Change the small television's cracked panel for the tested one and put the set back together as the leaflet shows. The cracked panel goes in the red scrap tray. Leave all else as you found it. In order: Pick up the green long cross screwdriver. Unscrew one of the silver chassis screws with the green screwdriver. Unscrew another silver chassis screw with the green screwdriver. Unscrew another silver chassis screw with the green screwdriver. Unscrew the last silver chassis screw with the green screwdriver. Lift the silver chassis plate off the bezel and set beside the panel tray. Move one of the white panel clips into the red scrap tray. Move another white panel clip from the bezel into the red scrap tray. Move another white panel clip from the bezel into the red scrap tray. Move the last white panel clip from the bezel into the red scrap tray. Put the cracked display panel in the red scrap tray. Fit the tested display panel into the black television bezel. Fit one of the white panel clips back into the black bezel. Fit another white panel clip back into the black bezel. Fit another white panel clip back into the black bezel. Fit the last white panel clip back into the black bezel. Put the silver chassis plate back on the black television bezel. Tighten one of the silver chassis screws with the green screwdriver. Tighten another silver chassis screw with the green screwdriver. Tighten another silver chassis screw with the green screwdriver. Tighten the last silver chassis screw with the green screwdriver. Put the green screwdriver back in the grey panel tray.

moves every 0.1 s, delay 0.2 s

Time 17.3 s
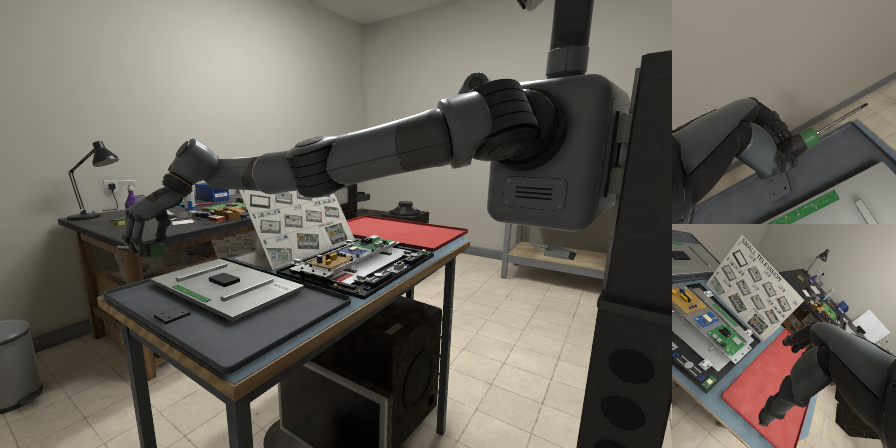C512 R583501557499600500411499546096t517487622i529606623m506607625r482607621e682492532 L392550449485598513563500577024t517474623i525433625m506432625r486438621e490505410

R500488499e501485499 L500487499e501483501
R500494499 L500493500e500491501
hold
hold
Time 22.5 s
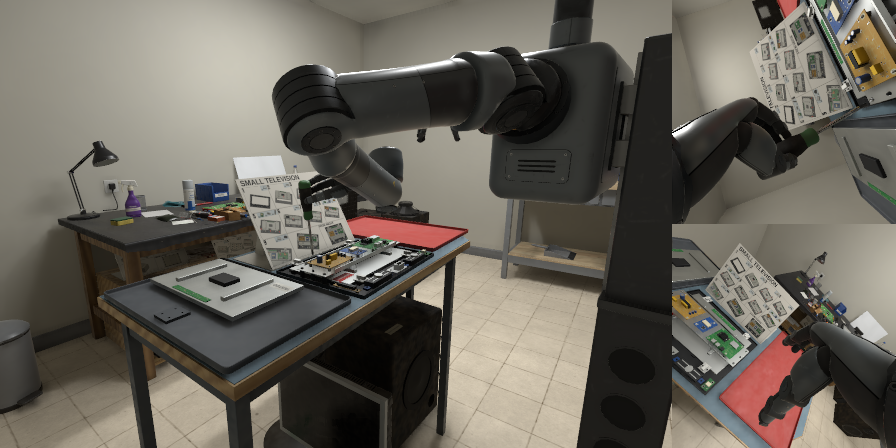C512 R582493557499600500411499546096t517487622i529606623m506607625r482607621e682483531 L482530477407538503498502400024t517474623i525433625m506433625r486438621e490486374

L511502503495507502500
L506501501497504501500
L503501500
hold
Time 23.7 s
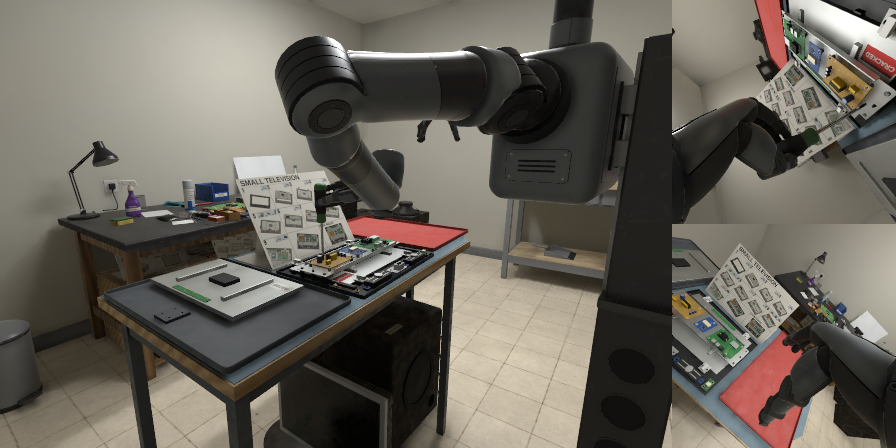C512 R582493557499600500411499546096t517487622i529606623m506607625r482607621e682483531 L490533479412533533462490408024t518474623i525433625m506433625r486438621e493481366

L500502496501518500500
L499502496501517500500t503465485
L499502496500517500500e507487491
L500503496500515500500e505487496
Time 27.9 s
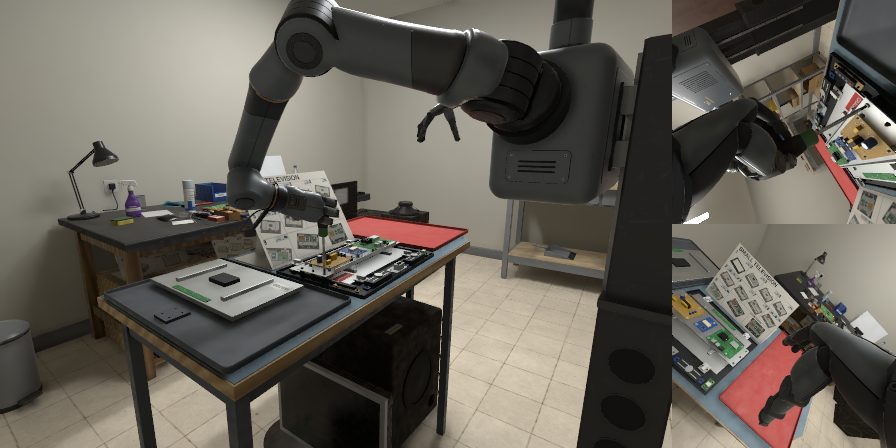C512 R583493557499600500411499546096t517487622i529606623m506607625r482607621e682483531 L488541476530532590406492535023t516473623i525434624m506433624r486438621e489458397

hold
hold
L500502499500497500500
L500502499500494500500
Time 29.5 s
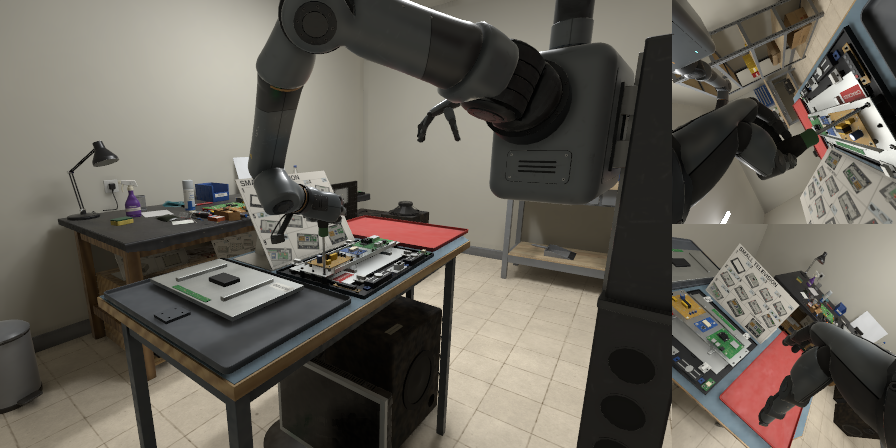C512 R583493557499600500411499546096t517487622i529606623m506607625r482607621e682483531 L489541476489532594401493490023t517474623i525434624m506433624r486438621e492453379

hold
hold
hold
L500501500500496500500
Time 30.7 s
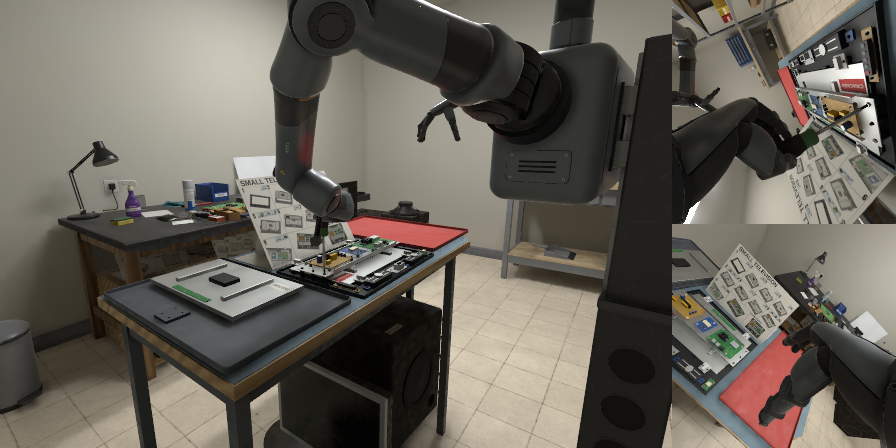C512 R583493557499600500411499546096t517487622i529606623m506607625r482607621e682483531 L490541476451532581413493450023t517474623i525435624m506433624r486438621e496458366

L503500503501482500500
L503500503501482501500
L502500504501482501500t506465486i499519494
L501500504500481501500
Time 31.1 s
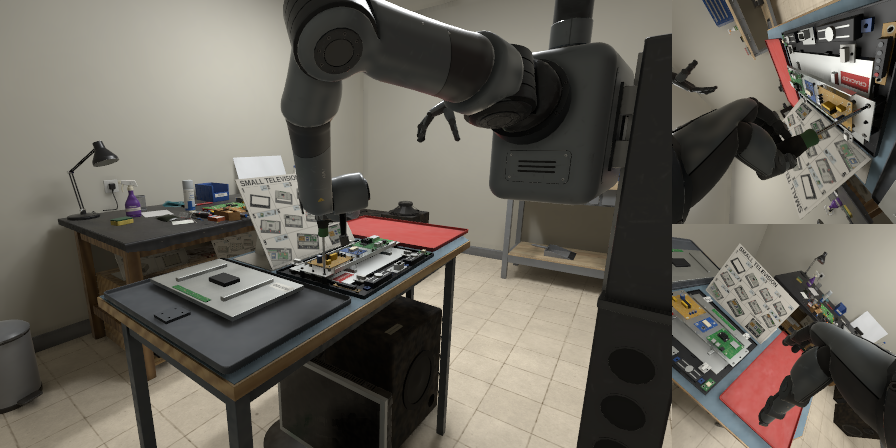C512 R582493557499600500411499546096t517487622i529606623m506607625r482607621e682483531 L491542476431533565430493429023t517474623i525435624m506433624r486438621e496466362

L502500503500481501500
L502500503500481501500
L501500503501481501500
L500500504501481501500e490515534
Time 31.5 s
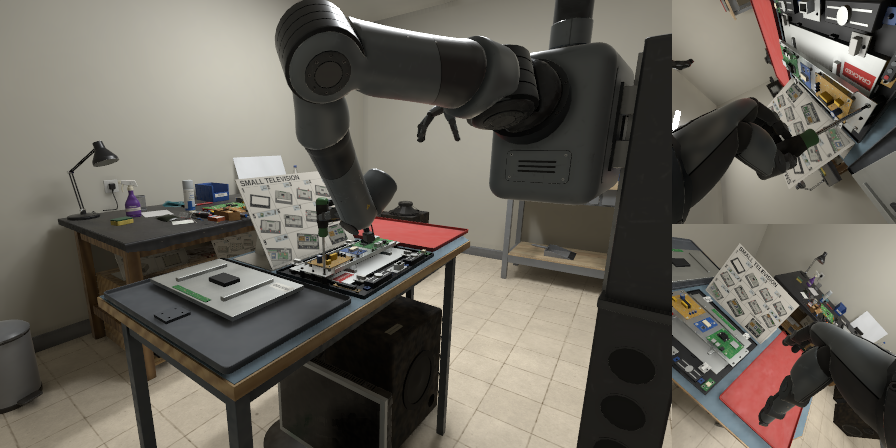C512 R583493557499600500411499546096t517487622i529606623m506607625r482607621e682483531 L491542476416533544452492413023t517473623i525435625m506433624r486438621e492471368

L500501504500481500500
L500501504500481501500
L501501503500481501500
L500500503500481501500
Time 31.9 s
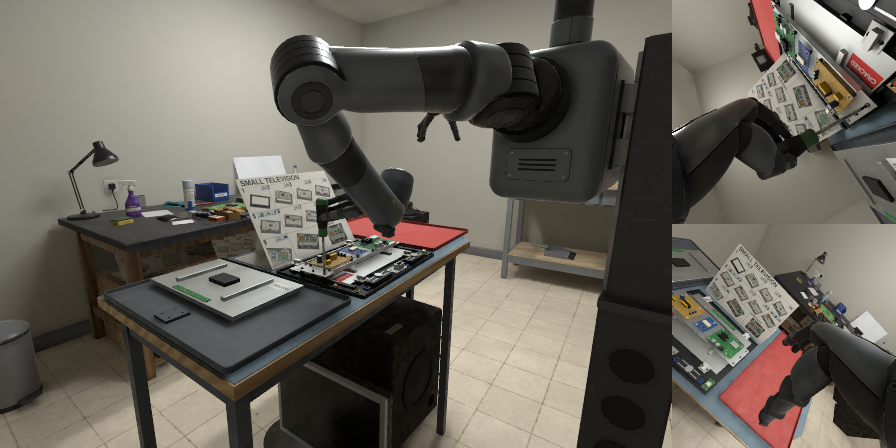C512 R583493557499600500411499546096t517487622i529606623m506607625r482607621e682483531 L491542477407533519478493403023t517473623i525435625m506433624r486438621e488477381

L499500504500481501500e499518533
L499501504500481501500e501517534
L499501505500481500500e503517531
L499501504500481500500e506517529
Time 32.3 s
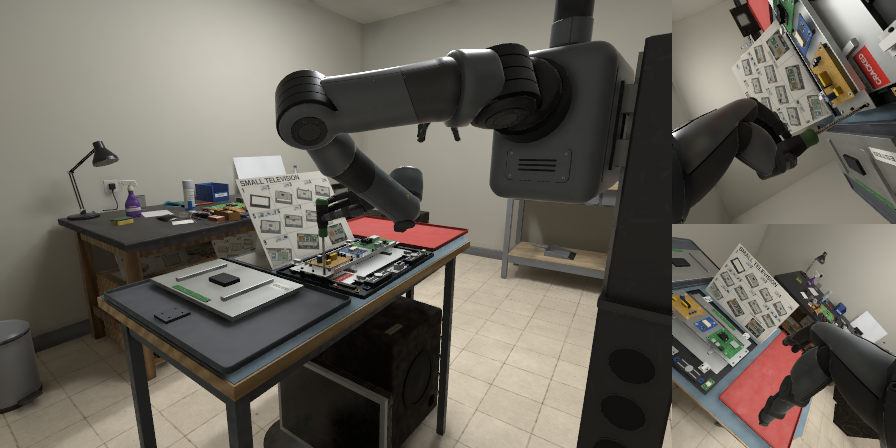C512 R583493557499600500411499546096t517487622i529606623m506607625r482607621e682483531 L491542477406532492505492400023t517473623i525435625m506434624r486439621e487486395

L499501504500482501500e507516527
L499500503500484501500e506510524
L501502505500488499500e504487531
L500501504500488500500e505452544
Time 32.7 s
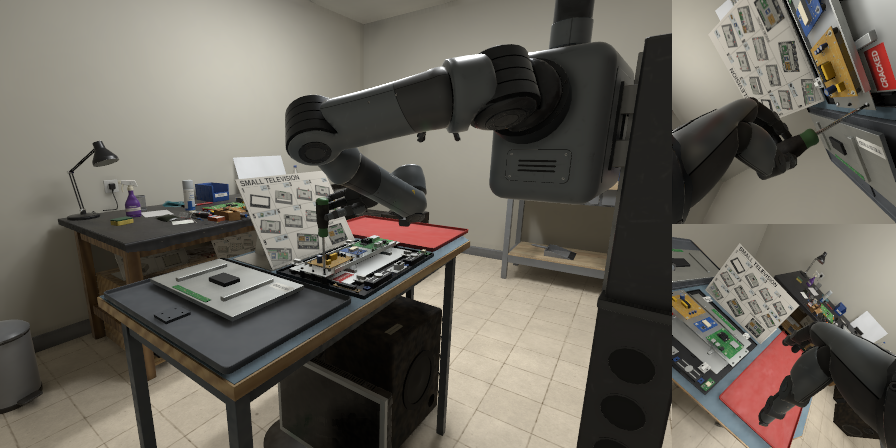C512 R583493557499600500411499546096t517487622i529606623m506607625r482607621e682483531 L492542478411532467532492406022t517473623i525435625m506434624r486439621e489492407

L497501501500485501500e510448546
L495501501500482501500e515460540
L496501503500481500500e517472535
L496501503500481500500e518479531
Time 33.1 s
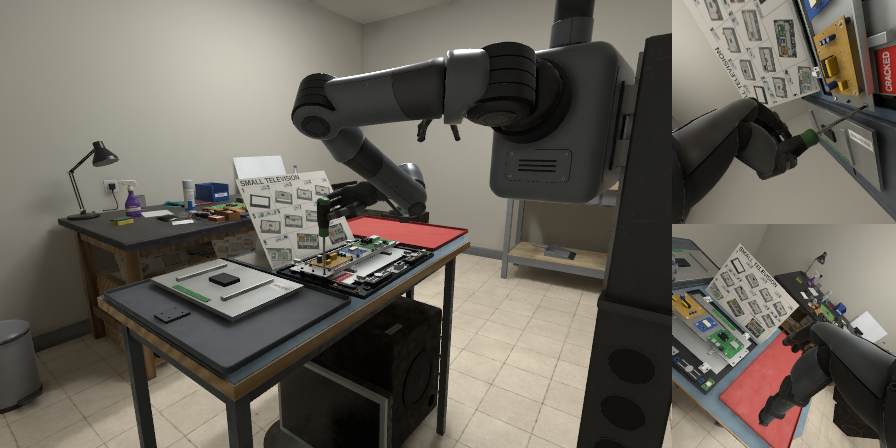C512 R583493557499600500411499546096t517487622i529606623m506607625r482607621e682483531 L492542479420532450551492414022t517473623i525435625m506434624r486439621e492479424

L496501502500482500500e517485526
L497501502500482500500e515491521
L497500503500482500500e515494519
L496500503500482500500e514495517
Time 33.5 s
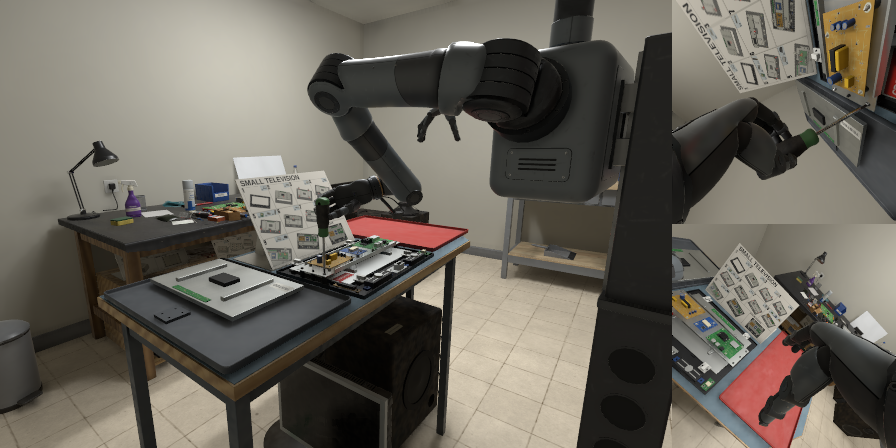C512 R583493557499600500411499546096t517487622i529606623m506607625r482607621e682483531 L491542479437532429573492432022t517473623i525435625m506434624r486439621e499469437

L496500503500483500500e513496514
L497500502501484500500e512498513
L498500501500488500500e509500509
L497501500500492500500e506500506
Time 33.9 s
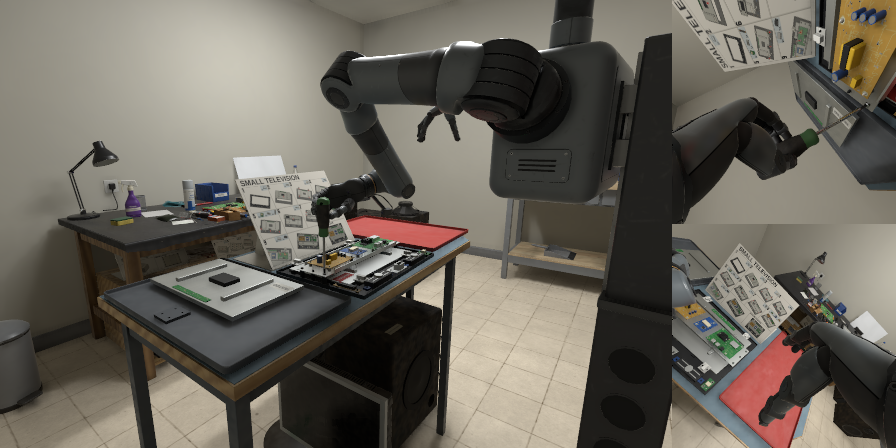C512 R583493557499600500411499546096t517487622i529606623m506607625r482607621e682483531 L491542480459532415589492454022t517473623i525435625m506434624r486439621e505467445

L498501499500496500500
hold
L500501500500500500500
hold
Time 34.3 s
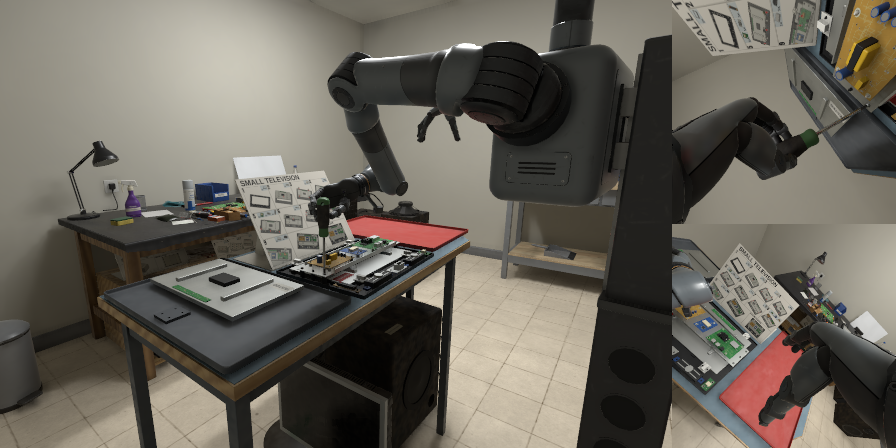C512 R583493557499600500411499546096t517487622i529606623m506607625r482607621e682484532 L491542480471532410594493467022t517473623i525435625m506434624r486439621e508467447

hold
L499500500500501500500
L499499500500502500500e503493502
L500497499500503500500e505488503
L502496499500504500500e505487503
L503496499500510500500e508481503
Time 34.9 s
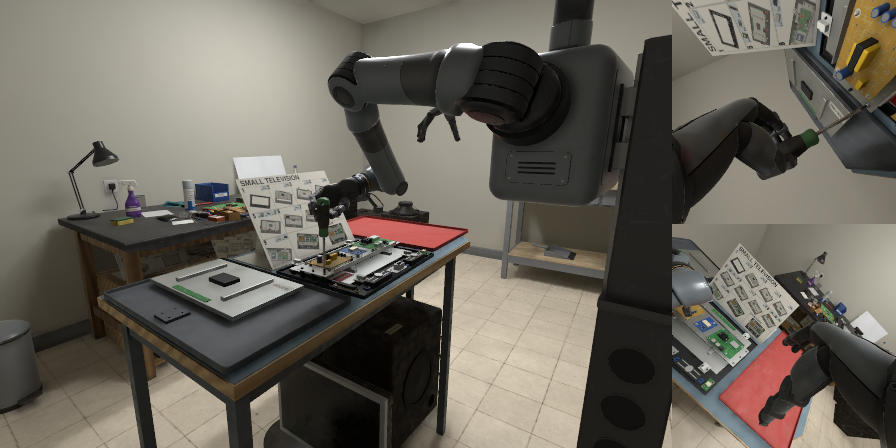C512 R583493557499600500411499546096t517487622i529606623m506607625r482607621e682484532 L491542480470532410594492466022t517473623i525435625m506434624r486439621e509465448

L503497499500516501500e509476501
L503498497500518500500e505480497
L503498497500519500500
L503499497500519500500
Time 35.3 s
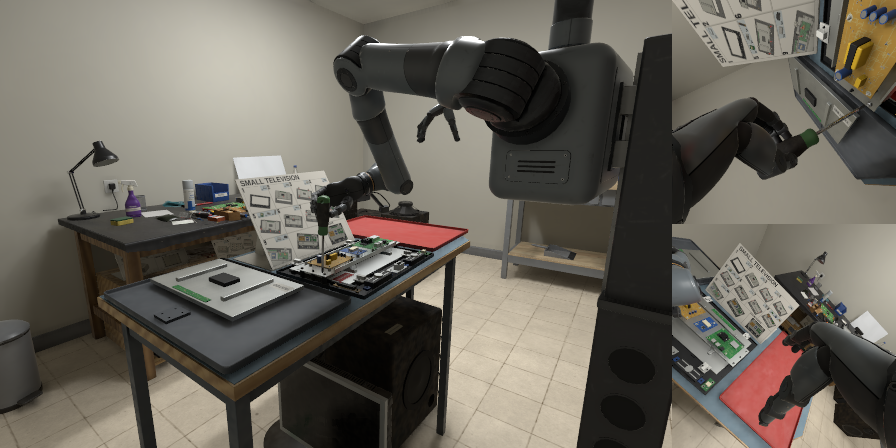C512 R582493557499600500411500546096t517487622i529606623m506607625r482607621e682484531 L491540480457532416588493453022t518473623i525435625m506434624r486439620e512457449

L503500497500519500500
L503500496500519500500
L503500496500519500500t503466486i499520493r500502500e494491490
L503499496500519500500
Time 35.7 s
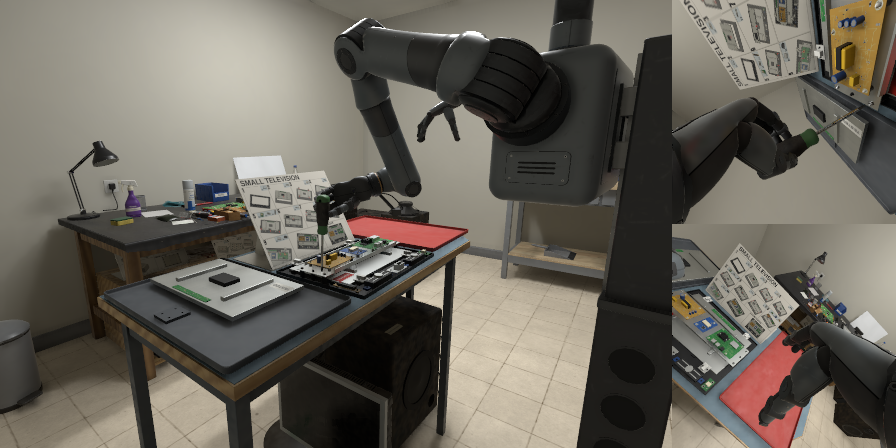C512 R582493557499600500411499546096t517487622i529606623m506607625r482607621e682484532 L491540479435532431571493430022t518473623i525435625m506434624r486439620e512451446

L503500495500519500500
L502500495500518500500
L501500495500518500500r500504499e494492487
L500500496500519500500e485499480
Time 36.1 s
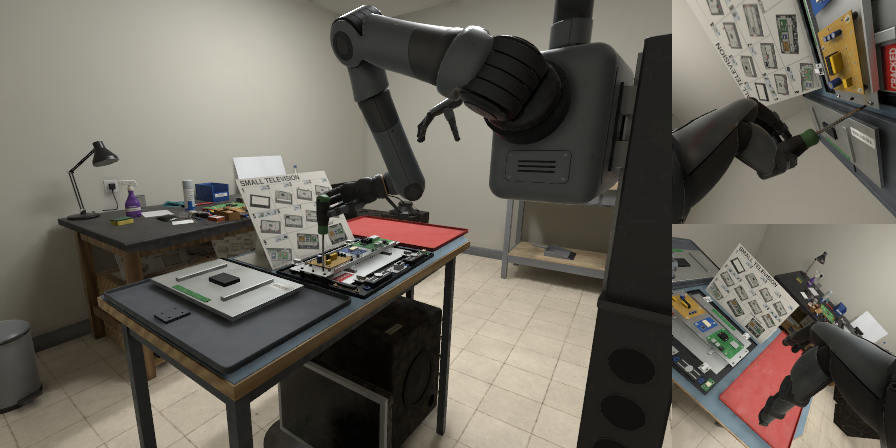C512 R582493557499600500411499546096t517487622i529606623m506607625r482607621e682484531 L492540478418532453547493412022t517473623i525435625m506434624r486439621e510446441

L500500496500519500500e479504474
L499500495500519500500e477506469
L500500495500519500500e473513460
L500500496500519500500e470519450
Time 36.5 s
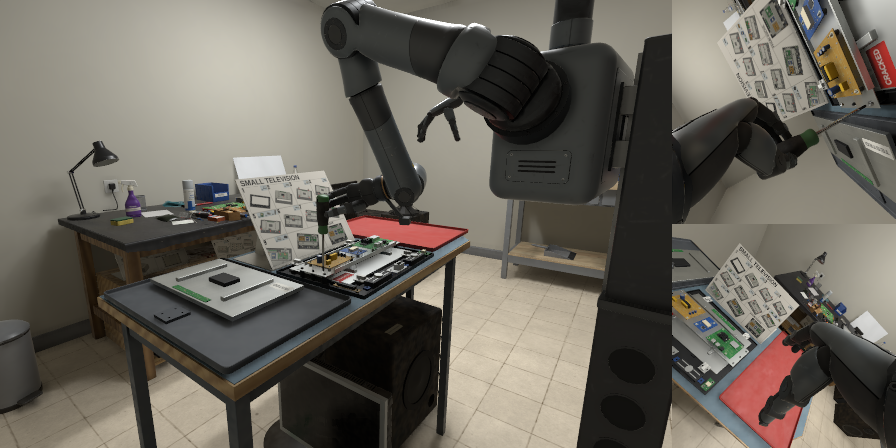C512 R583493557499600500411499546096t517487622i529606623m506607625r482607621e682484531 L492540478408532479520493402022t517473623i525435625m506434624r486439621e504445433

L498500496500519500500e473521443
L497500496500519500500e481518442
L498500495500519500500e488514443
L498500495500519500500e495510445
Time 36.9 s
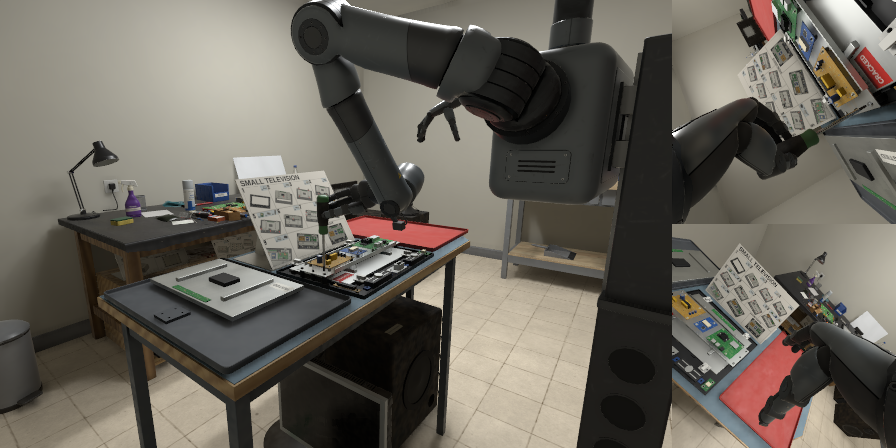C512 R583493557499600500411499546096t517487622i529606623m506607625r482607621e682483531 L492540477406533506491492401022t517473623i525435625m506434624r486439621e493452413

L497500496501519501500e500506447
L497501496501519500500e505506449
L496500496500519500500e508506450
L496499496500520500500e510506454
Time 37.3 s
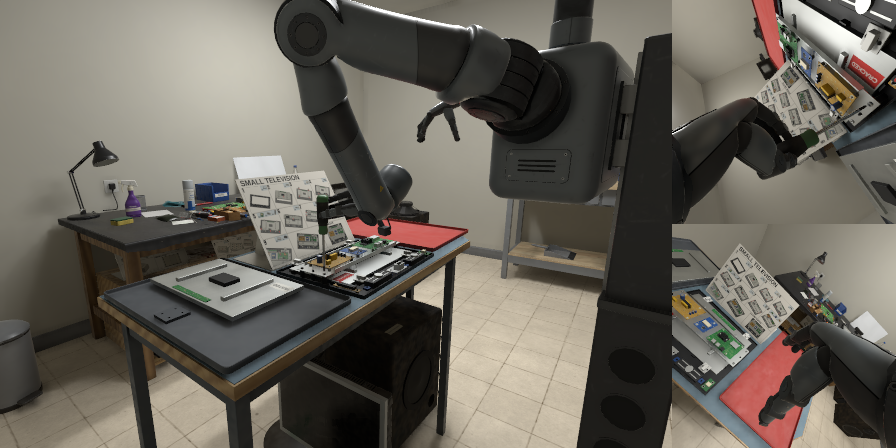C512 R582493557499600500411499546096t517487622i529606623m506607625r482607621e682484531 L492540476411532533463493407021t517473623i525435625m506434624r486439621e490456390

L496499497500520500500e512506461
L495500497500519500500e512504469
L494500497500519500500e510502477
L493500497499519500500e507497487
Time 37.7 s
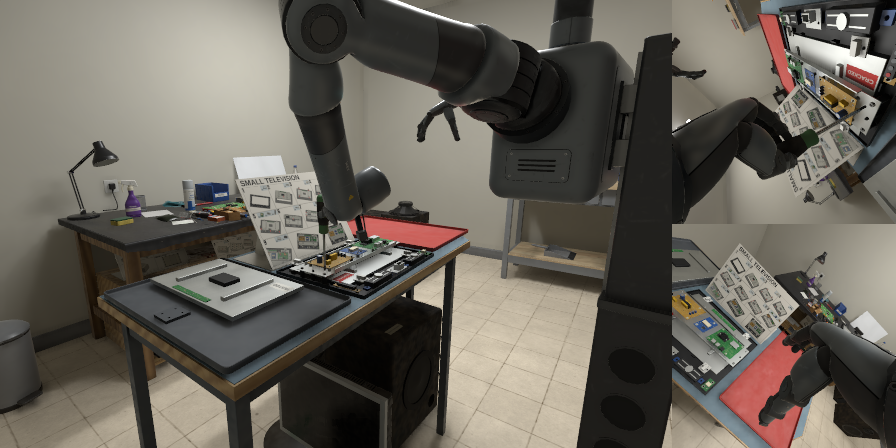C512 R582493557499600500411499546096t517487622i529606623m506607625r482607621e682483531 L492540476425532558438493422021t517473623i525436625m506435624r486439621e494459370

L492501497499518500500e503492498
L492501499499518500500
L494500500499519499500
L495500500499519499500
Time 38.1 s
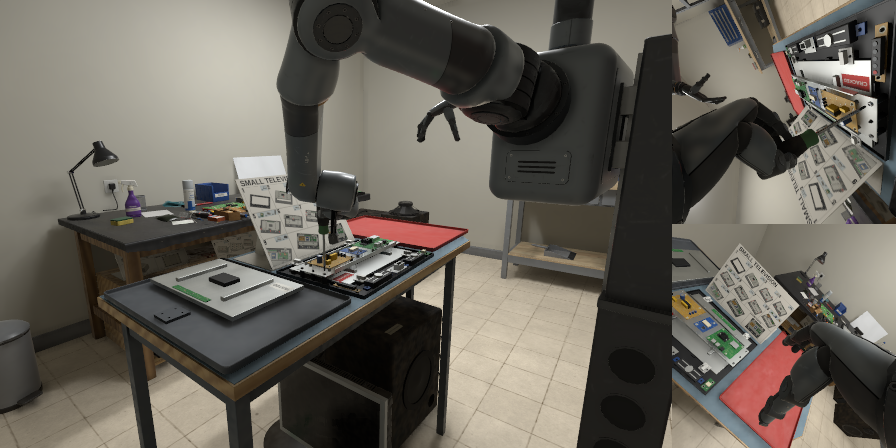C512 R582493557499600500411499546096t517487622i529606623m506607625r482607621e682484531 L490540475444531577418492443021t517473623i525436625m506435624r486440621e497458364

L495500500499519500500
L495499500500519500500
L495499500500519500500t502466486i499518493m500512495
L495500500500519500500
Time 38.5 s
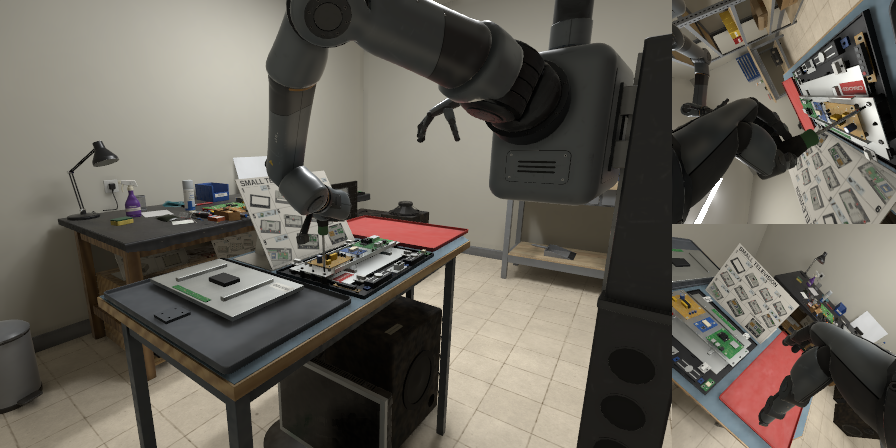C512 R582493557499600500411499546096t517487622i529606623m506607625r482607621e682484531 L489540475468532589405492469021t517473623i525436625m506435624r486440621e495453371

L495500501500519500500
L496500502500519500500
L496500502500518500500
L496499502500517500500
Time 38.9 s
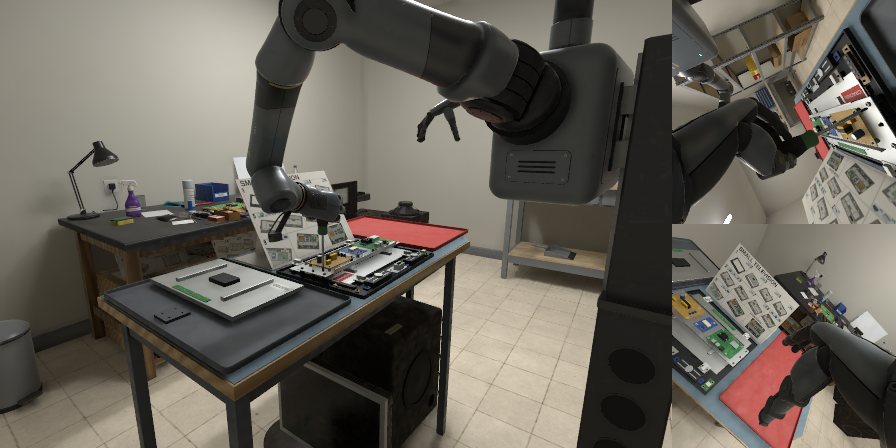C512 R582493557499600500411499546096t517487622i529606623m506607625r482607621e682484531 L488540475496532595400492498021t516473623i525436624m506435624r486439621e492452382

L497499501500516500500i499515494r500506498
L498500501500513500500
L498500501500509500500
hold
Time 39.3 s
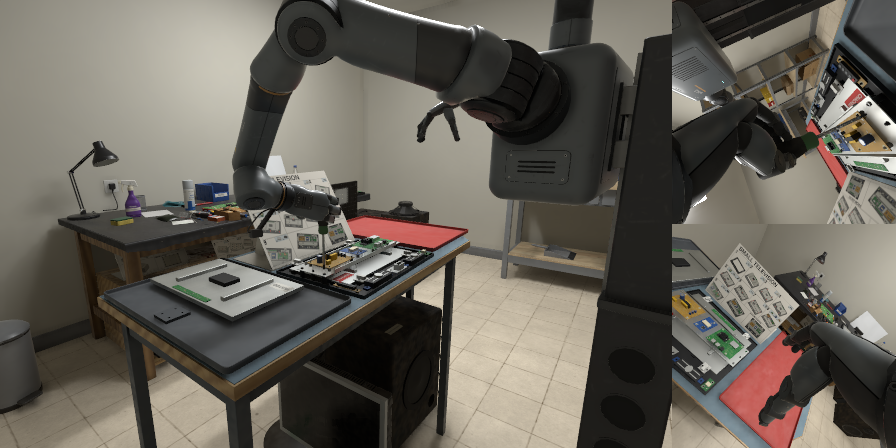C512 R582493557499600500411499546096t517487622i529606623m506607625r482607621e682484531 L488540476521532592403492525020t516472623i525438624m506435624r486439621e490455393

L500499500500501500500
hold
hold
L501492501498499500500
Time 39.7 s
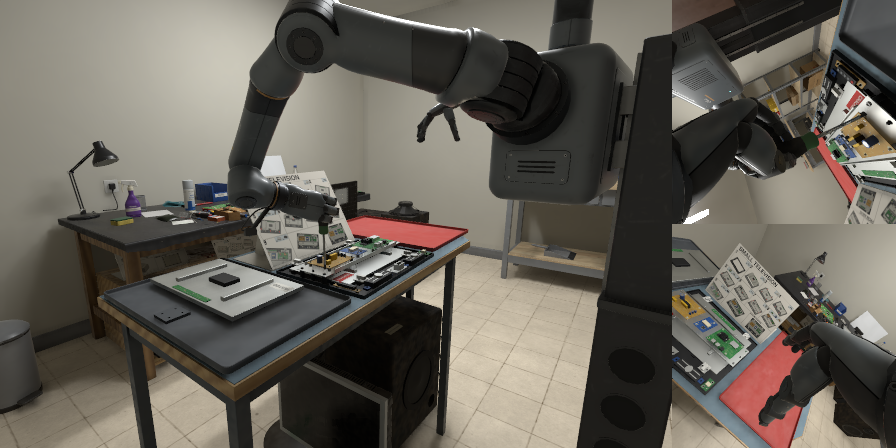C512 R582493557499600500411499546096t517487622i529606623m506607625r482607621e682484531 L488540476529532590406493533020t516472623i525438624m506435624r486439621e489456397

L501484502496499500500t503473491i500512496m500510496r500504499
L499476499495499501500t502481495i500507498m500508497r500503499
L498470494495499501500t502485496i500505498m500507497r499502499
L496469487t501488497i500504499m500506497r499502499
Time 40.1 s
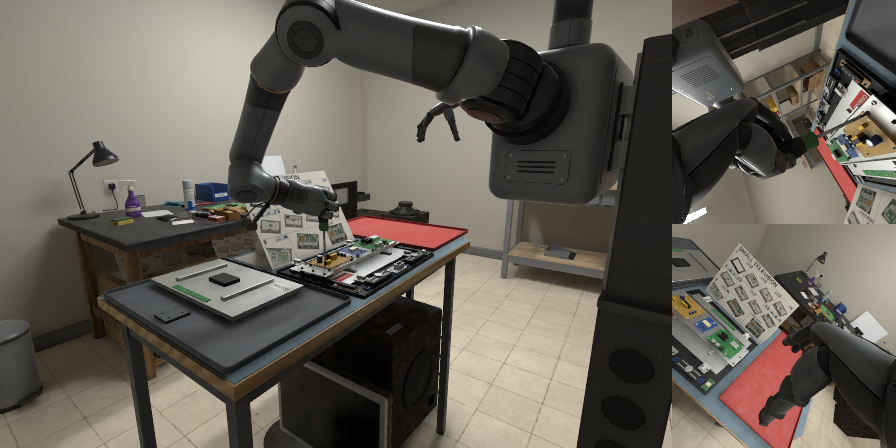C512 R582493557499600500411500546096t517487622i529606623m506607625r482607621e682484531 L488537476528535589406494532020t516472623i525438624m506434624r486439621e490453396

L495472482t500490498i500502500m500505498
L494476481t499492498i500502500r500501500
L496478484500501499500t499493498i500501499e507487489
L498483489t499494498i500501499m500505498e506489496
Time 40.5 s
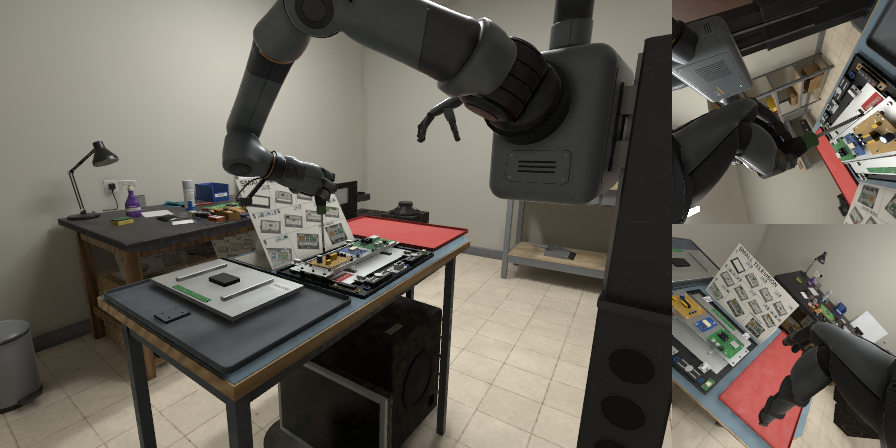C512 R583493557499600500411499546096t517487622i529606623m506607625r482607621e682484531 L486525471527539588405494531021t517473623i525437624m506434624r486439621e494445388

L499487494500501500500
L500493497t500495499m500504498
hold
Li501500500m500503499
